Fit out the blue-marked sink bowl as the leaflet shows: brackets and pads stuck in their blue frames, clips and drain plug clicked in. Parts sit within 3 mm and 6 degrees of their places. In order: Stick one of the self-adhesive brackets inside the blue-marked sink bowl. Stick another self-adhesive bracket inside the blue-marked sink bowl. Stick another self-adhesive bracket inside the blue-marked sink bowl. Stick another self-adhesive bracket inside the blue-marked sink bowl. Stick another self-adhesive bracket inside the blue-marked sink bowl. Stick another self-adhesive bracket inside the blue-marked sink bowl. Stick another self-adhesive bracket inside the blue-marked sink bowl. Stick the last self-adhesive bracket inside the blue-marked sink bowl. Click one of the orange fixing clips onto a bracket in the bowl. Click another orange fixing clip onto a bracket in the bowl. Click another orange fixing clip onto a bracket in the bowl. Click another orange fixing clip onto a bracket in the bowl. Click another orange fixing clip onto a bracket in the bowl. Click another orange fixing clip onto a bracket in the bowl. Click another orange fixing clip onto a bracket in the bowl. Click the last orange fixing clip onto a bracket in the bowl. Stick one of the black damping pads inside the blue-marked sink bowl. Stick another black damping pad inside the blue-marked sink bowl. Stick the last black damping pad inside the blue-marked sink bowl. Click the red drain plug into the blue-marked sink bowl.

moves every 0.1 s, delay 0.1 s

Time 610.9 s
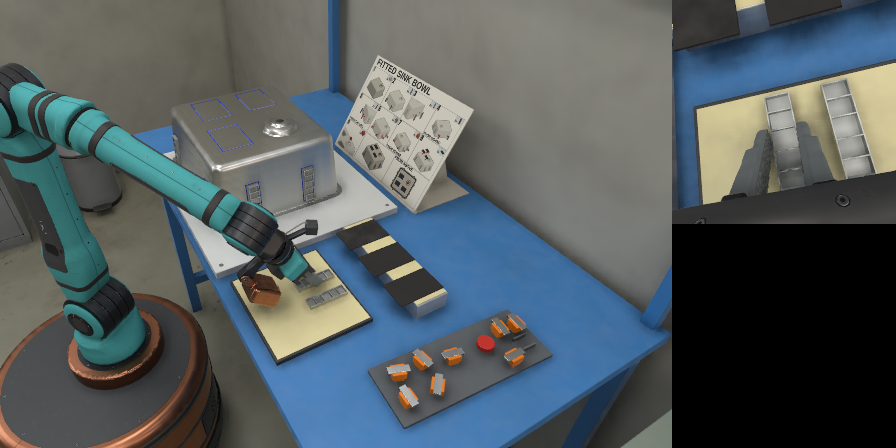C539 R487697449549583528550500413025

R499494500
R498489500
R498486500
R498484500
R499486499
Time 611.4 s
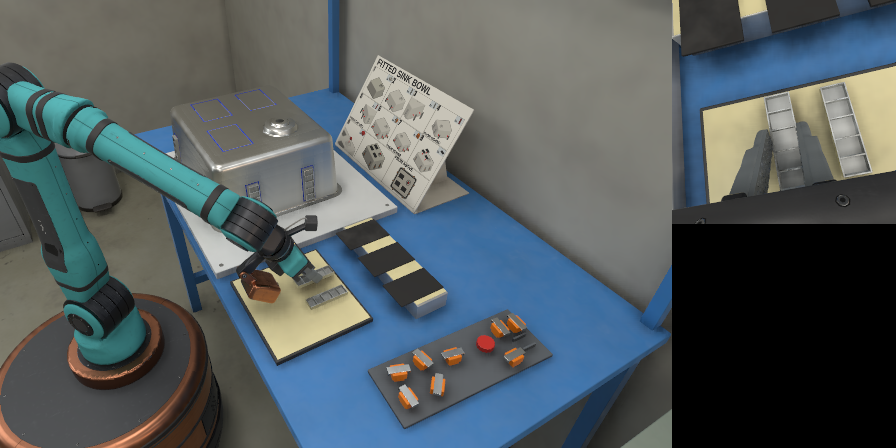C539 R487693449549583528550500413025

R499489499
hold
hold
hold
R496491501500499501500
R491483502499498502500
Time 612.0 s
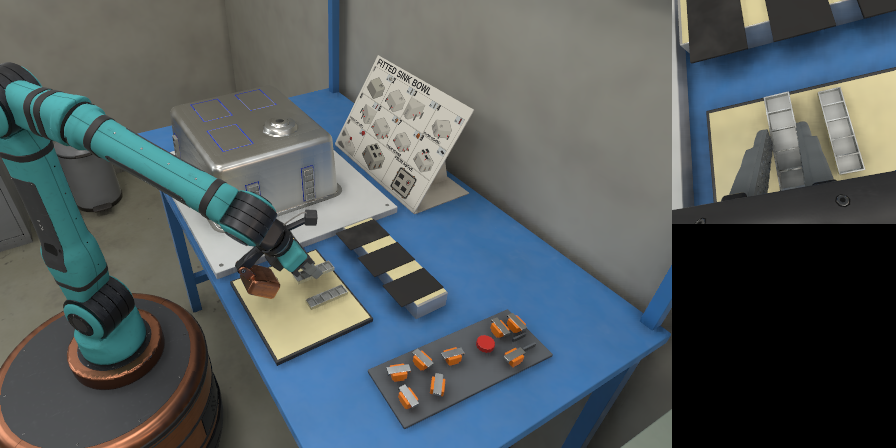C539 R487691449548583528550500413025

R478476506498496504500
R464474510496494506500
R449475515494491509500
R440477518492489511500
R435480521491488512500
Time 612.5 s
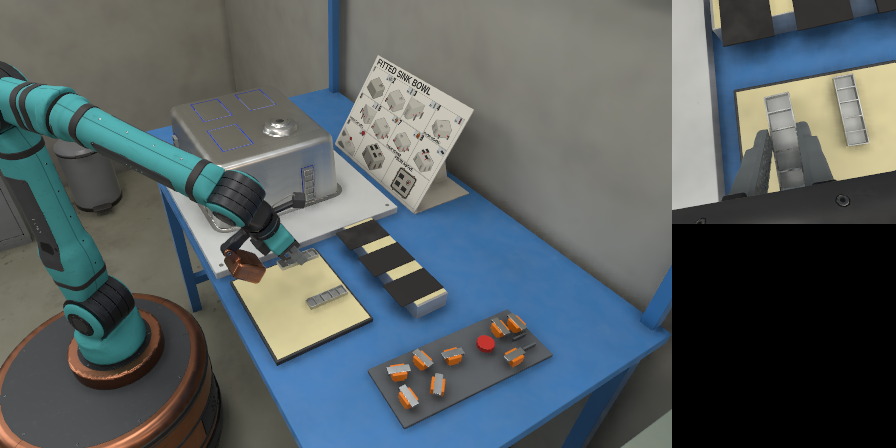C539 R471680453537589526558500419025

R434482523491488512500
R435483525490487512500
R436483526489487513500
R438483528488487513500
R440482531487487513500
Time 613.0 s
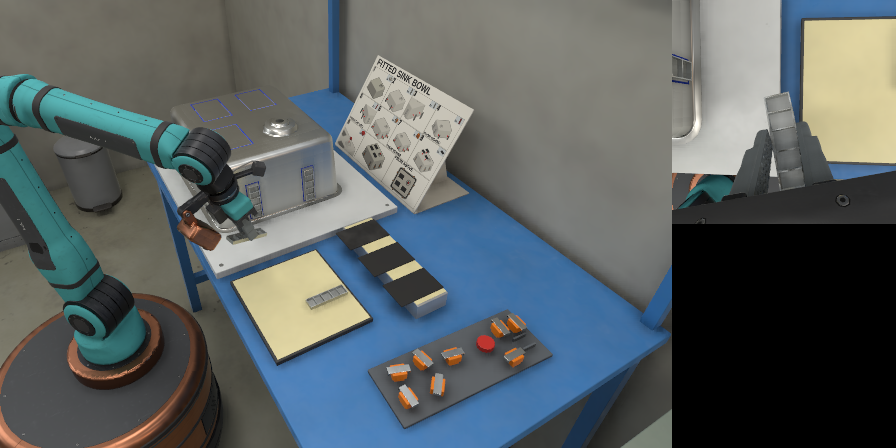C539 R445674463518597517571499430025

R444482534487486512500
R449481538487486512500
R455482539487487510500
R461482539488488509500
R465484538490488507500
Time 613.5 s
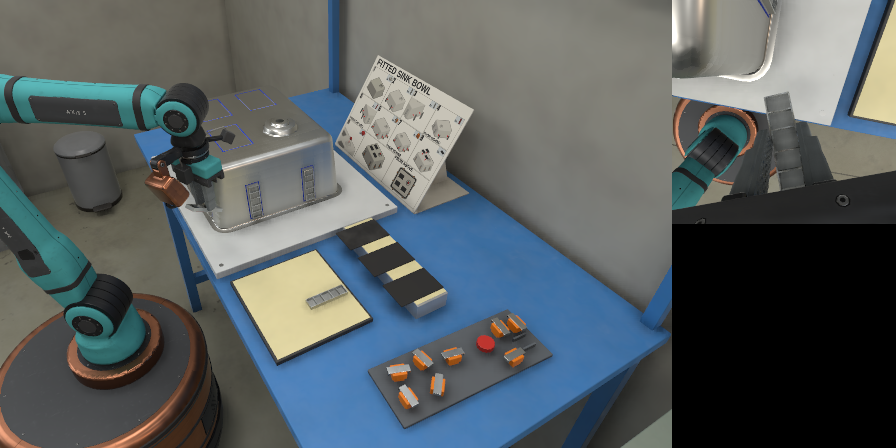C539 R422666479500600498584499446025

R468486539491488506500
R470488539492488506500
R471490539492488505500
R472492539493489504500
R472494540494488503500
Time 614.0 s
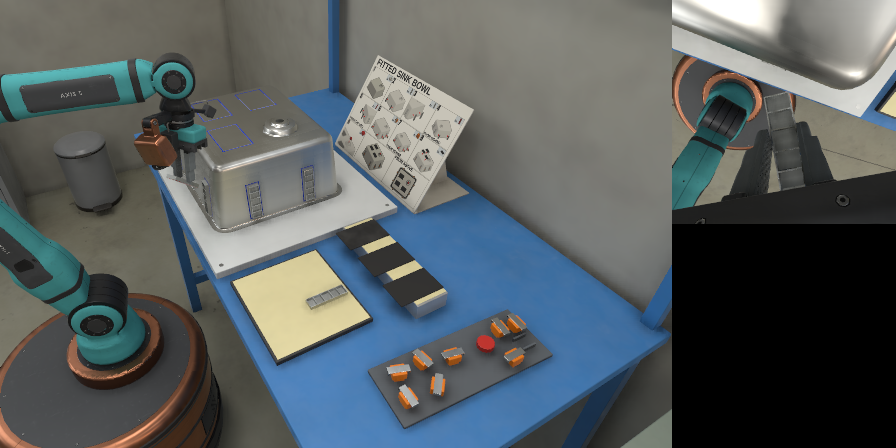C539 R408660496494598482592499462025

R472496541495488503500
R473498542495487503500
R473500543496487503500
R472502544496486502500
R470503545497486502500
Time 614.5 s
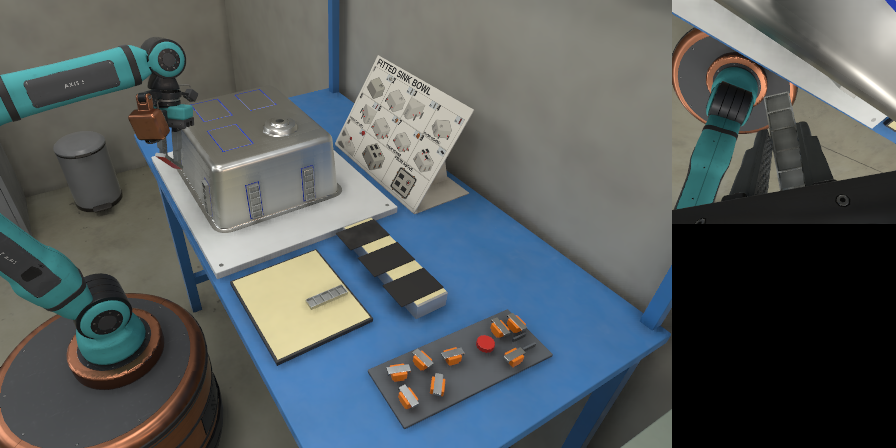C539 R395659516496596471598499482025

R469504546497485501500
R469505548498485501500
R469507550498484501500
R468508552497484501500
R468510555497483501500
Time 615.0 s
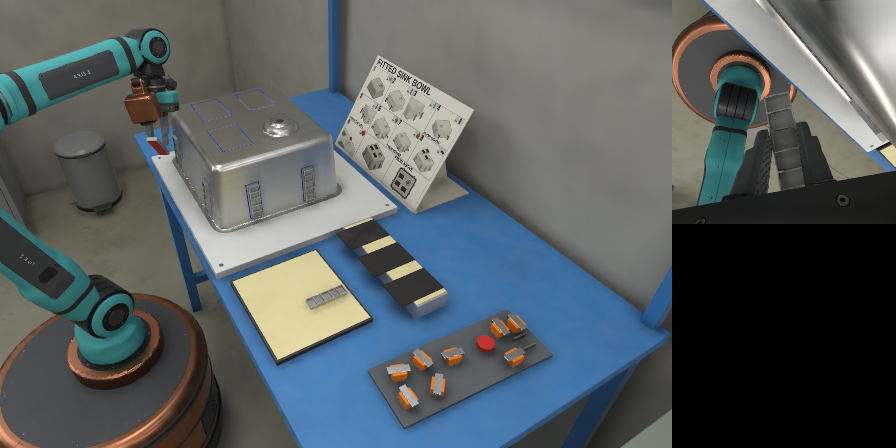C539 R383661535502594466600499503025

R468512558496483501500
R471513560496482500500
R474513560495482500500
R481514561493483499500
R487517562492484498500
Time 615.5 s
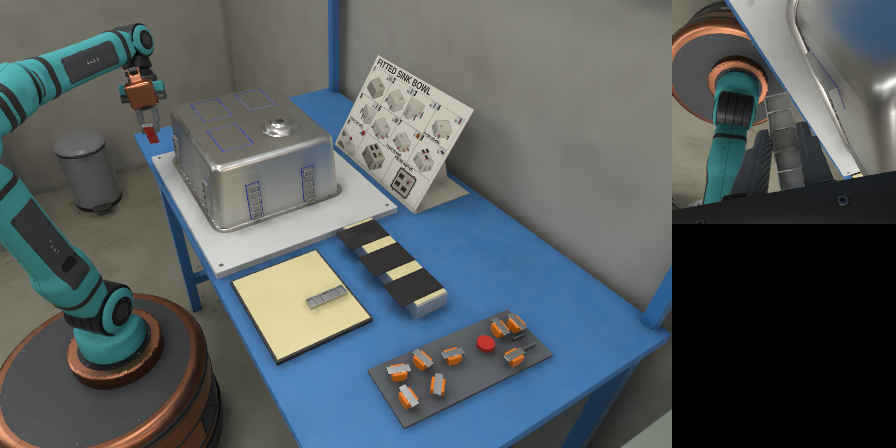C539 R370666560513591461595499530025

R498520563489486496500
R509521561487488494500
R523521555484490492500
R535520548482493490500
R544519535482495490500
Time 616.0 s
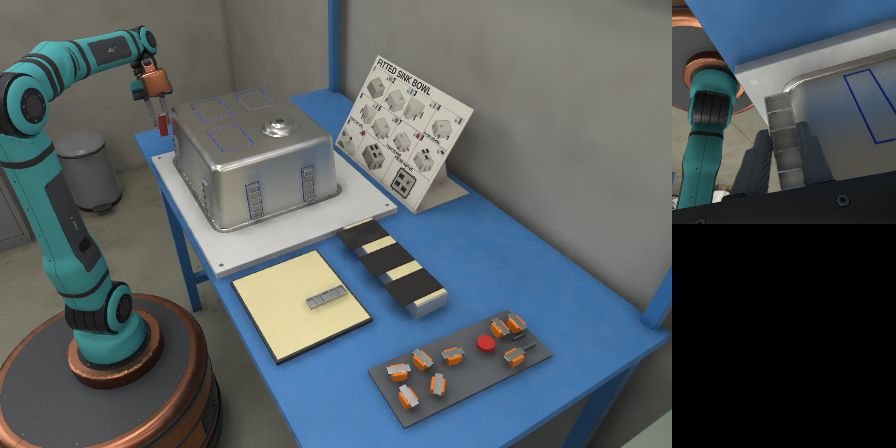C539 R375676590530578445587500549025

R548517523483498490500
R545512507487499491500
R538509494490500493500
R526505487
R516503486497500498500
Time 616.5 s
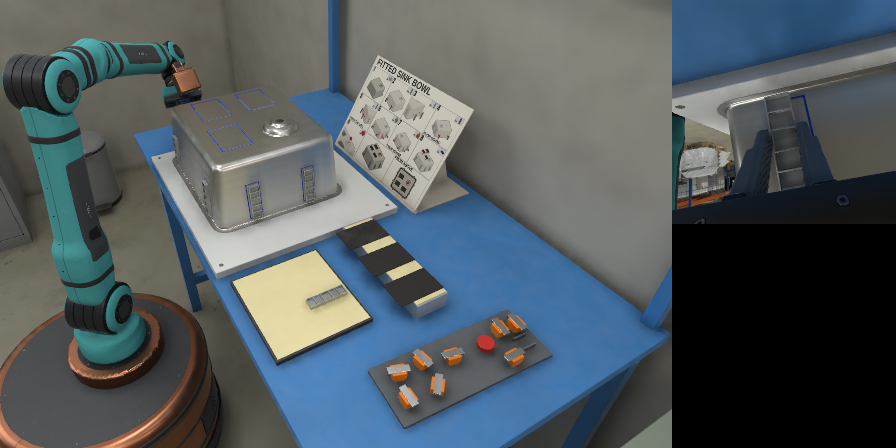C539 R393683594539562432587500550025

R508500491
hold
hold
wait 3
R501499497
hold
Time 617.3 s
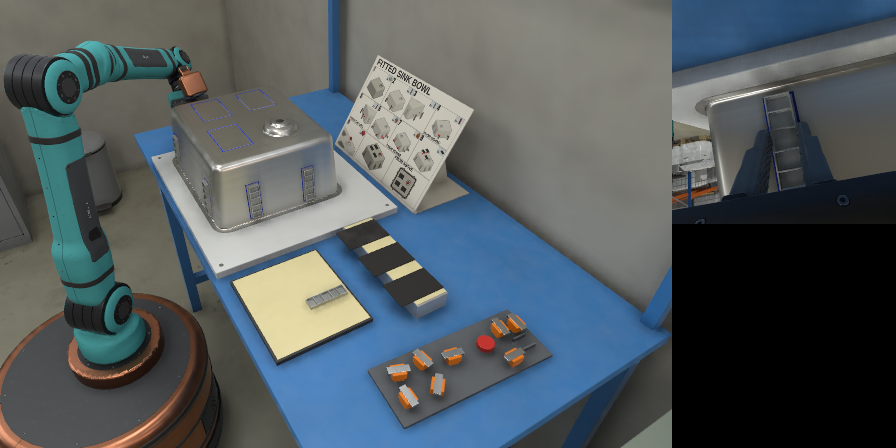C539 R395683592540561431586500550025

hold
hold
R500500497500500500506
R501501495
R502501493
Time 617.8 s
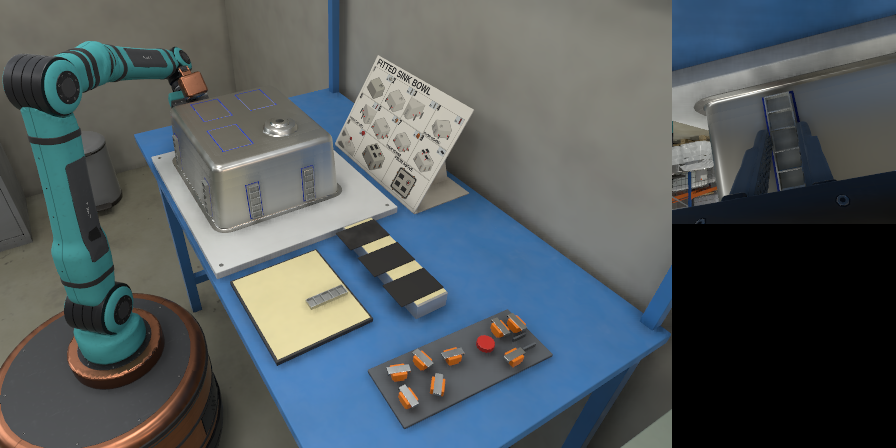C539 R396683591540561431586500550025

R502500493
R502500494
R502500495
hold
hold
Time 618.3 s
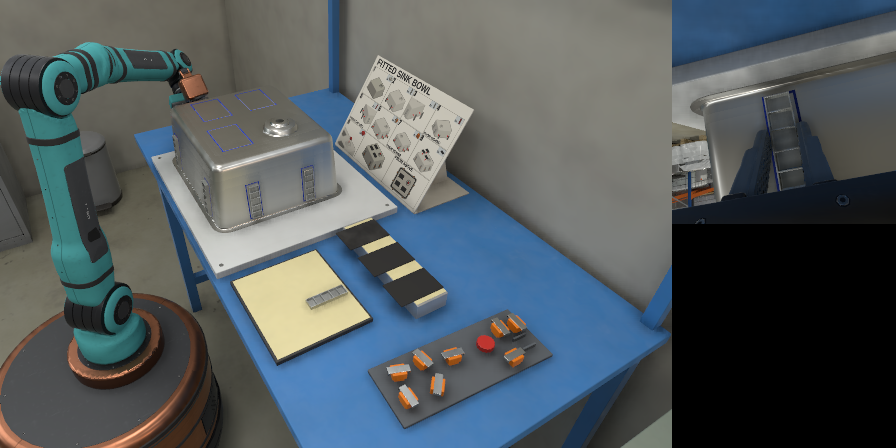C539 R396684589540561431587500550025

R501499497500499500515
R501499497500499500511
hold
R500499499
R499499500
R498499503
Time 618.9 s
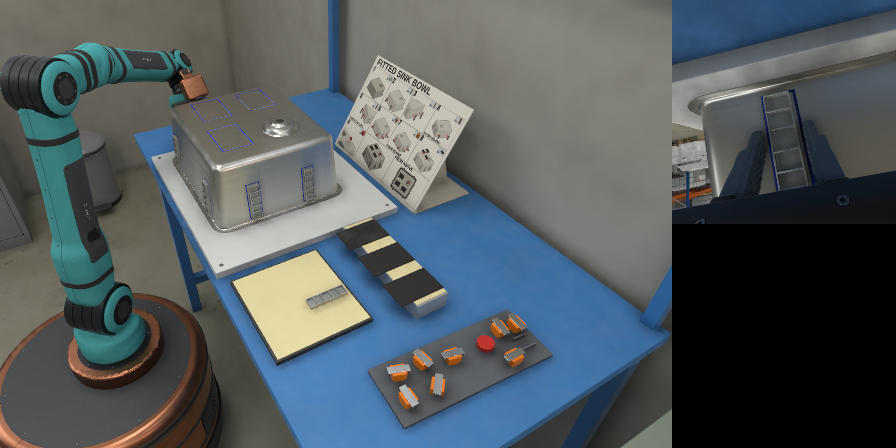C539 R397684589540561432586500551036

R495498506
R494498509
R493498510
R494498509
R495499506
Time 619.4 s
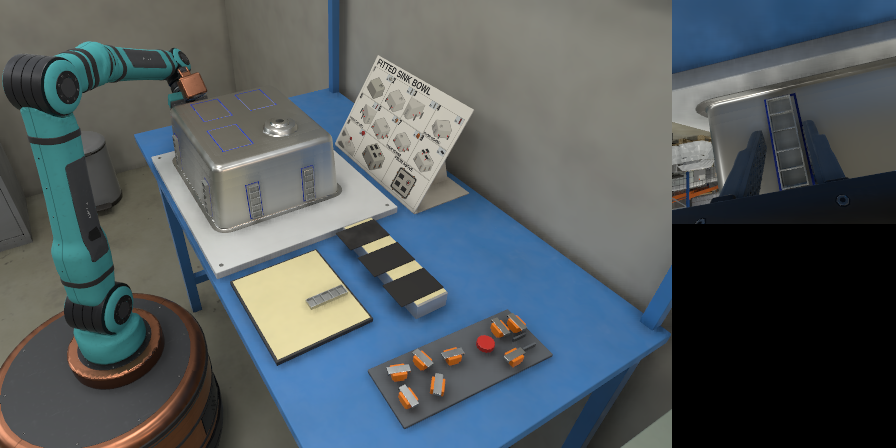C539 R394684593540561432586500551036

hold
hold
hold
R498492502501500500506
R495484505502500501500
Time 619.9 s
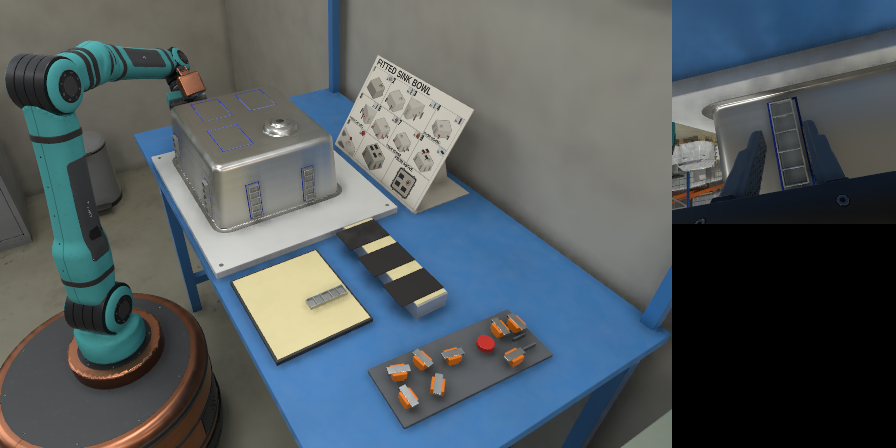C539 R393683594540561432586500551036

R494470506506499503500
R495458503509499505500
R498446495513499507500
R502441487514499509500
R506441477515500509500
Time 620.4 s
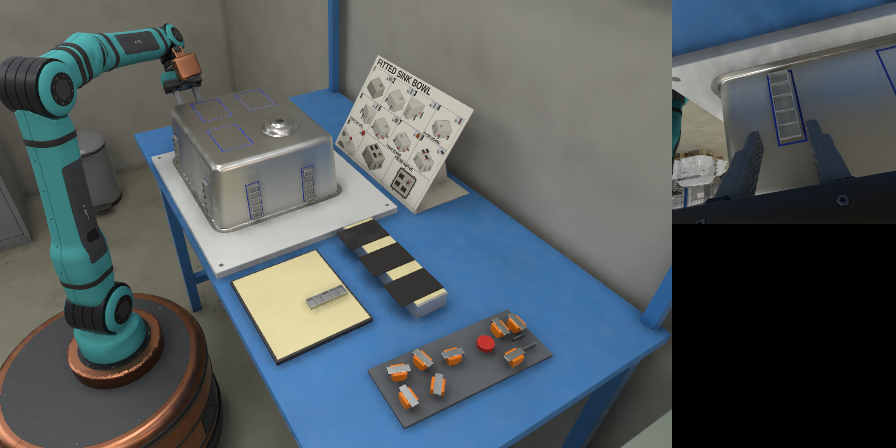C539 R392662594534575443585500552042

R510445470515502509500
R515453464515505508500
R520460458513508507500
R524469452511510505500
R527477447509512504500
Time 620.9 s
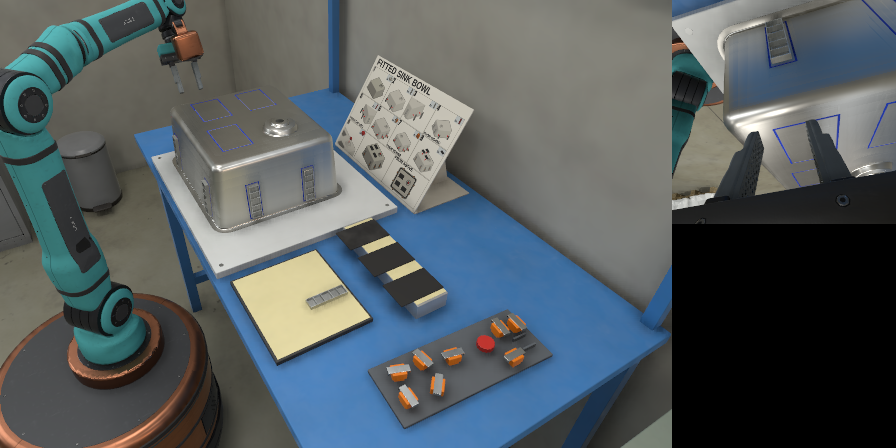C539 R399645579521588457589500545042

R528485443507514503500
R529490442506515502500
R529495442505516501500
R530497442504516500500
R531501442503516500500
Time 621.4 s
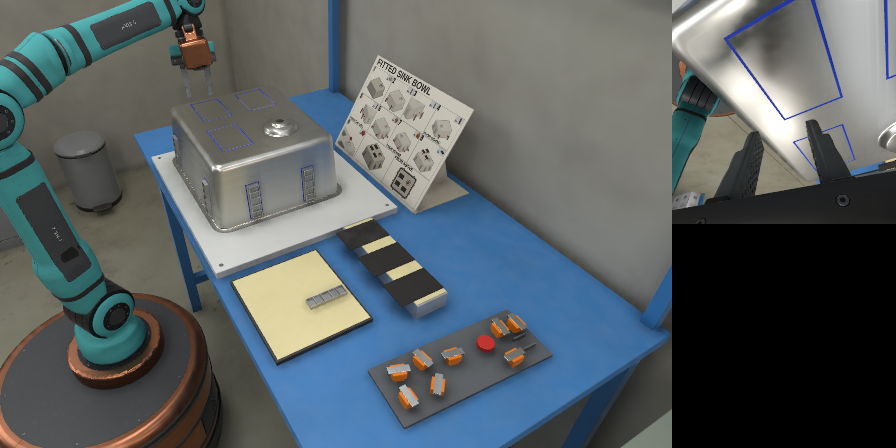C539 R413641551508593463598500521042

R531504441503516500500
R531506441502517500500
R530506441502517500500
R531507442502517500500
R531508443503516499500
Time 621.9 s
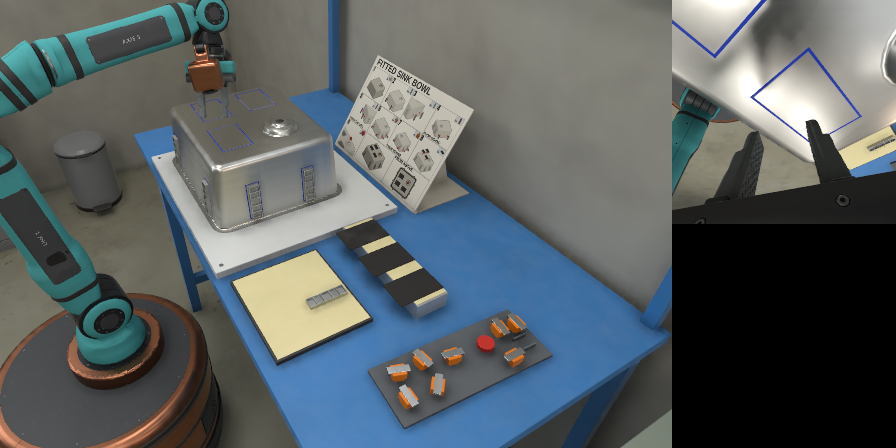C539 R428644525497595467600501495042

R531509443503516499500
R531509444504516498500
R532508444505517498500
R533507445506516497500
R534507444508516497500
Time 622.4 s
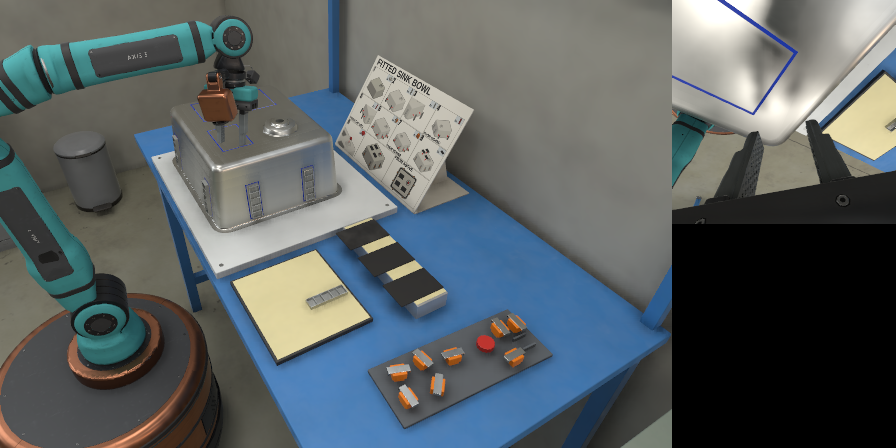C539 R442647501492597478595501470042

R535508444509516496500
R537509445510516495500
R538510447511515493500
R539512448512515492500
R539515449513515491500
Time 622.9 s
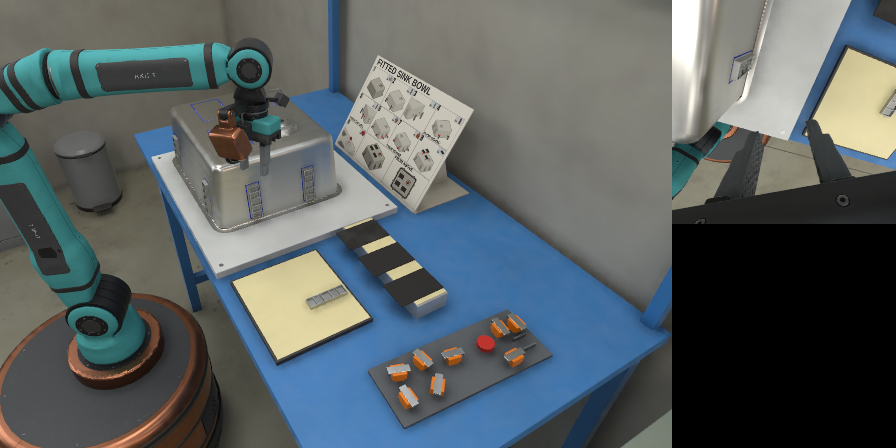C539 R459652477497600497586501448042

R537517450513515490500
R536520452513515489500
R536524454513515488500
R536529455512516488500
R537533456511516488500
